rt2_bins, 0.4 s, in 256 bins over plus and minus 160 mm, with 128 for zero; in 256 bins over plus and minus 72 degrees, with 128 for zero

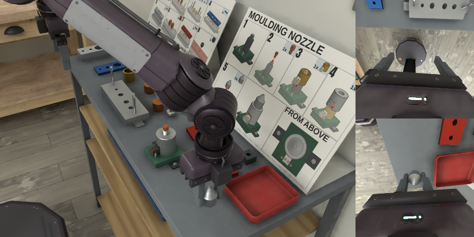R 542 -561 60, 1 0 -100, 100 1 1, 33. L 374 -32 164, 0 0 -100, 0 -100 0, 110. Base. Camera 276 -953 611, 35 71 -60, 90 -44 1

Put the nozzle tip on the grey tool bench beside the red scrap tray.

0 115 117 128 128 128 126 191 128 128 128 128 128 128 0 130 129 130
